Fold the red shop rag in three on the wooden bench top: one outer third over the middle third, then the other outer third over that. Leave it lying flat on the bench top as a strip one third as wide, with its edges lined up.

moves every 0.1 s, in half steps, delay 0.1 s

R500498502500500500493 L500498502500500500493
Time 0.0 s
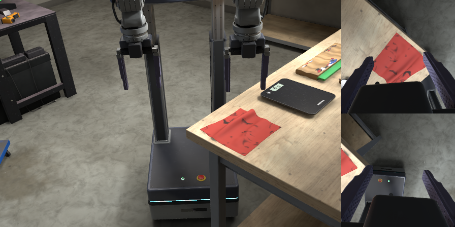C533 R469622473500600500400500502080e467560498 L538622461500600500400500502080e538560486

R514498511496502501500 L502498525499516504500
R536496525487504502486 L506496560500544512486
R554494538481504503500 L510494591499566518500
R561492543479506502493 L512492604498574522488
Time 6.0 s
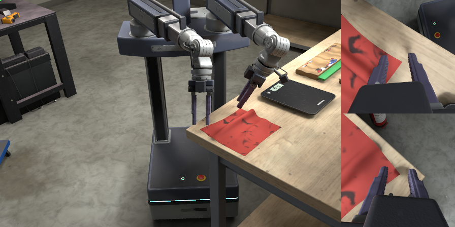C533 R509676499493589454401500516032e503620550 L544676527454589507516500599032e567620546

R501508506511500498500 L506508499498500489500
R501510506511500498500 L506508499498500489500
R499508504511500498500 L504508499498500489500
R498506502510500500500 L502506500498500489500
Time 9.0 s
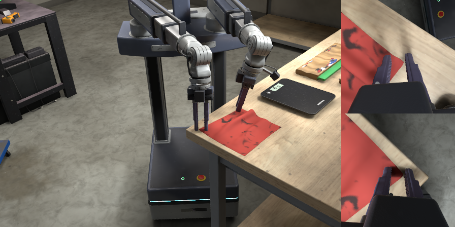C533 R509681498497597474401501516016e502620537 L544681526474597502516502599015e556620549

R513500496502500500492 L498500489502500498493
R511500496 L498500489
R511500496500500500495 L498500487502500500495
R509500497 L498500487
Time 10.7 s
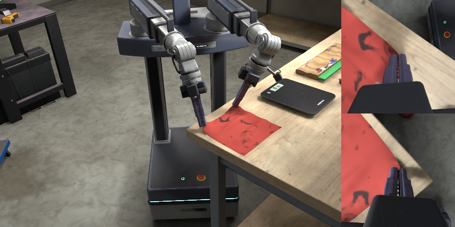C533 R510677498524590464404527503001e486620544 L539677526456590495506509599002e560620556

R484498507524478480500 L470498521490484498500
R487498506525480482500 L473498518494486499500
R491498505518486489500 L484498511
hold
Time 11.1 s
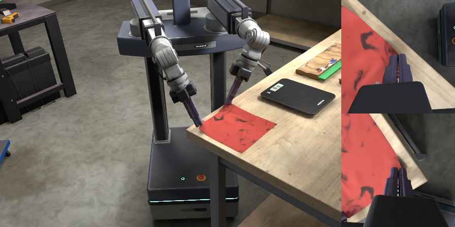C533 R508677499540590481408540496001e477620535 L534676530458590485496515599002e555620565

R500498502 L500498502
hold
hold
hold
R500496500512504492500 L502496498499492504500
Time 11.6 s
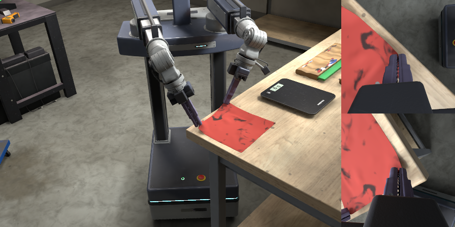C533 R507677499541590484409541495001e477620534 L533676531458590485496515599002e555620565

R503490496525508484500 L505492497499484508500
R505488495536512482500 L507488493498478510500
R507486493537512484500 L508486491498478512500
R509486494539514488500 L510486490500478512500
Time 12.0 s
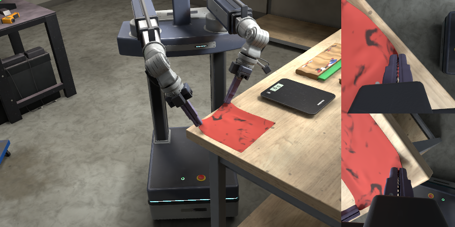C533 R508675499549587498413549510001e474620525 L534675529455587479483515597002e557620567

R510484492538514490500 L510486490502476513500
R512486492540516495500 L512486488504476513500
R510486490539516499500 L514486488506476513500
R512486488538518503500 L517488485510476514500
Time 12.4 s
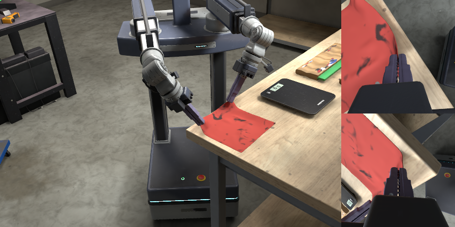C533 R510673497553584512417548528001e473620516 L536673527452584474469512594002e560620568

R515488486536520504500 L517488483512474514500
R517488487535522506500 L520490481514474515500
R517490487535522508500 L522492481514474515500
R517494485534520512500 L522494481514474513500
